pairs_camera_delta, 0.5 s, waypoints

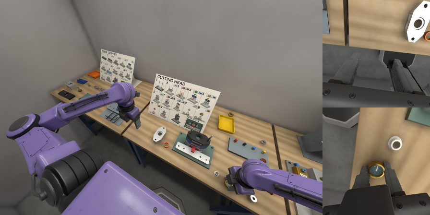R 330 370 521, 0 68 73, 7 -73 68, 32. L -153 81 578, 0 68 74, 84 40 -36, 66. Base. Camera 651, 0 -68 -73

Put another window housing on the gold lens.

R: position x=-6 y=-26 z=-17 rotation rx=+0.0 ry=-0.3 rz=-0.4 grip=-11 | L: position x=+23 y=+9 z=+12 | base forward=+0 left=+0 turn_left=+0.0
